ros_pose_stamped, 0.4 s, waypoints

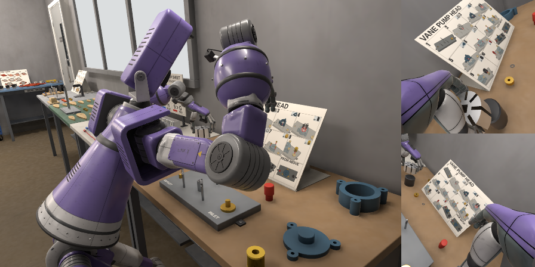R 332 -298 322, 0 0 -100, 91 42 0, 96, tips 15 -12 123, 21 106 124, 4 106 125, -13 107 122. L 462 246 121, 0 0 -100, -82 58 0, 64, tips 16 -8 125, 24 -86 126, 6 -88 125, -10 -42 56. Base. Camera -171 -918 517, 45 84 -30, 87 -49 -7
right_pose: {position: {x: 0.3317, y: -0.2981, z: 0.3219}, orientation: {x: -0.537, y: -0.843, z: 0.002, w: 0.001}}
right_gripper: {position: 0.0960}
right_thumb: {thumb_x: 0.0150, thumb_y: -0.0120, thumb_z: 0.1231}
right_index: {index_x: 0.0211, index_y: 0.1057, index_z: 0.1242}
right_middle: {middle_x: 0.0040, middle_y: 0.1062, middle_z: 0.1253}
right_ring: {ring_x: -0.0125, ring_y: 0.1067, ring_z: 0.1216}
left_pose: {position: {x: 0.4624, y: 0.2456, z: 0.1212}, orientation: {x: -0.460, y: 0.888, z: 0.001, w: 0.002}}
left_gripper: {position: 0.0640}
left_thumb: {thumb_x: 0.0158, thumb_y: -0.0079, thumb_z: 0.1246}
left_index: {index_x: 0.0235, index_y: -0.0862, index_z: 0.1255}
left_middle: {middle_x: 0.0056, middle_y: -0.0876, middle_z: 0.1255}
left_ring: {ring_x: -0.0098, ring_y: -0.0422, ring_z: 0.0561}
base: {forward: 0.0000, left: 0.0000, turn_left: 0.000}

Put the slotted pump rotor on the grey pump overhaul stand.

right_pose: {position: {x: 0.3313, y: -0.2985, z: 0.3222}, orientation: {x: -0.537, y: -0.843, z: 0.002, w: 0.000}}
right_thumb: {thumb_x: 0.0149, thumb_y: -0.0119, thumb_z: 0.1231}
right_index: {index_x: 0.0211, index_y: 0.1056, index_z: 0.1242}
right_middle: {middle_x: 0.0039, middle_y: 0.1062, middle_z: 0.1253}
right_ring: {ring_x: -0.0126, ring_y: 0.1067, ring_z: 0.1216}
left_pose: {position: {x: 0.4270, y: 0.1924, z: 0.1239}, orientation: {x: -0.320, y: 0.947, z: 0.002, w: 0.000}}
left_gripper: {position: 0.0494}
left_thumb: {thumb_x: 0.0168, thumb_y: -0.0479, thumb_z: 0.1156}
left_index: {index_x: 0.0219, index_y: -0.0654, index_z: 0.1235}
left_middle: {middle_x: 0.0066, middle_y: -0.0666, middle_z: 0.1205}
left_ring: {ring_x: -0.0108, ring_y: -0.0432, ring_z: 0.0561}
